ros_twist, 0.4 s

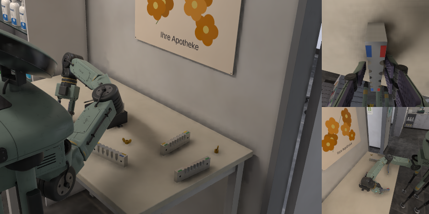R 511 433 33, -43 -27 -86, 54 -84 0, 36. Base. Camera -220 -927 837, 62 65 -44, 74 -67 4

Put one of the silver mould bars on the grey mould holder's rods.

twist: {linear: {x: -0.008, y: -0.007, z: 0.002}, angular: {x: 0.30, y: -0.48, z: 0.00}}
gripper: {position: 0.036}
cmd_vel: {linear: {x: 0.000, y: 0.000}, angular: {z: 0.000}}
